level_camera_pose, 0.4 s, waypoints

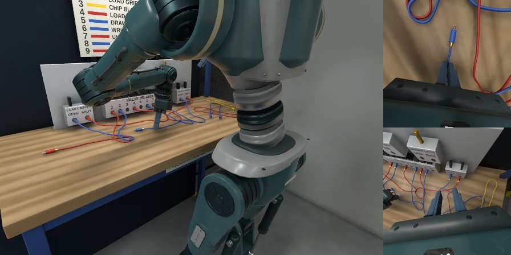R 52 108 1097, -52 82 22, 37 -1 93, 26. L -133 322 805, -21 98 -5, -13 3 99, 4. Base. Camera 345, 1 38 93, 100 -3 0
R513527524448582522537499593026 L467581451479598495487503599004 B500500500

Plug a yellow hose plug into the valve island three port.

L469583452479598495487502599000
